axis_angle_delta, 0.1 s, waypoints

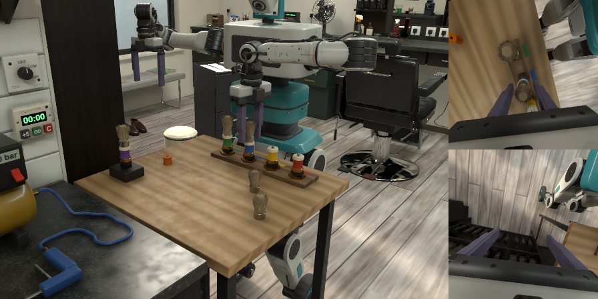R 256 -422 180, 0 0 -100, 0 100 0, 128. L 352 123 95, 0 0 -100, -97 24 0, 54. Base. Camera 1379 803 542, -74 -56 -37, -61 80 0

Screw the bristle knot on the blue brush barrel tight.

right position: 0.0 0.1 0.0
left position: 0.1 0.0 0.0; rotation: -0.10 0.00 -1.00 0.2; gripper: 4.9
base: -0.1 0.0 0.0
